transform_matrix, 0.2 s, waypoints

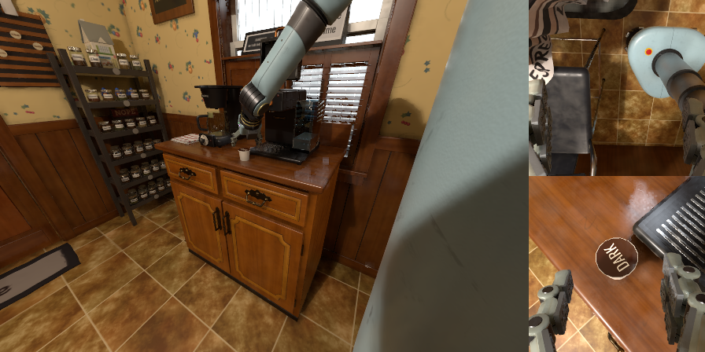R 532 -615 81, 53 -47 -71, -66 -76 1, 76. L 266 330 272, 0 0 -100, 0 -100 0, 104. Camera 122 -79 269, 46 -77 -44, -86 -52 0
right matrix: 0.537 -0.655 0.531 0.532 -0.457 -0.755 -0.469 -0.615 0.709 0.009 -0.706 0.081; gripper: 0.076
left matrix: 1.000 0.000 -0.001 0.266 0.000 -1.000 0.000 0.330 -0.001 0.000 -1.000 0.272; gripper: 0.104

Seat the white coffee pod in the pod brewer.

right matrix: 0.542 -0.649 0.535 0.538 -0.453 -0.761 -0.465 -0.618 0.708 0.009 -0.706 0.073; gripper: 0.070
left matrix: 1.000 0.000 0.000 0.266 0.000 -1.000 0.000 0.330 0.000 0.000 -1.000 0.271
